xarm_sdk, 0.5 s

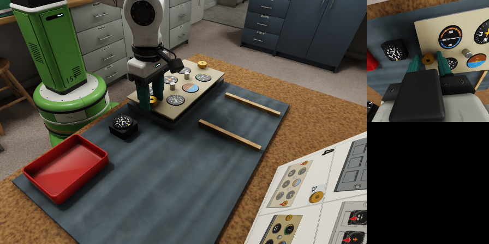R 731 -279 64, 1 0 -100, 4 100 0, 45. Camera 1037 -670 421, -35 66 -66, 87 50 4
arm.set_servo_cartesian([731.4, -278.6, 63.9, 179.9, 0.4, 177.6])
arm.set_gripper_position(403)

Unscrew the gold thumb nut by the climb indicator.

arm.set_servo_cartesian([731.3, -278.8, 64.4, 179.8, 0.3, 117.9])
